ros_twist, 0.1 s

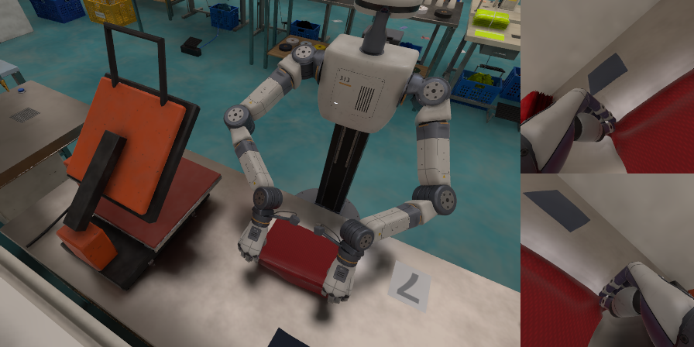R 677 -82 810, 0 -1 -100, 100 4 0, 0, tips 15 41 125, 21 52 126, 4 47 125, -13 47 121, -28 49 109. L 666 169 810, -1 1 -100, -100 -4 1, 0, tips 15 -43 125, 22 -53 127, 3 -48 125, -12 -47 122, -27 -49 109. Base. Camera 1075 143 1712, -60 -33 -73, -49 87 2

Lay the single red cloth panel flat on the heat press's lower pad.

right_twist: {linear: {x: 0.000, y: 0.000, z: 0.000}, angular: {x: 0.00, y: 0.00, z: 0.00}}
right_gripper: {position: 0.000}
right_thumb: {thumb_x: 0.000, thumb_y: 0.000, thumb_z: 0.000}
right_index: {index_x: 0.000, index_y: 0.000, index_z: 0.000}
right_middle: {middle_x: 0.000, middle_y: 0.000, middle_z: 0.000}
right_ring: {ring_x: 0.000, ring_y: 0.000, ring_z: 0.000}
right_little: {little_x: 0.000, little_y: 0.000, little_z: 0.000}
left_twist: {linear: {x: 0.000, y: 0.000, z: 0.000}, angular: {x: 0.00, y: 0.00, z: 0.00}}
left_gripper: {position: 0.000}
left_thumb: {thumb_x: 0.000, thumb_y: 0.000, thumb_z: 0.000}
left_index: {index_x: 0.000, index_y: 0.000, index_z: 0.000}
left_middle: {middle_x: 0.000, middle_y: 0.000, middle_z: 0.000}
left_ring: {ring_x: 0.000, ring_y: 0.000, ring_z: 0.000}
left_little: {little_x: 0.000, little_y: 0.000, little_z: 0.000}
cmd_vel: {linear: {x: 0.000, y: 0.000}, angular: {z: 0.00}}
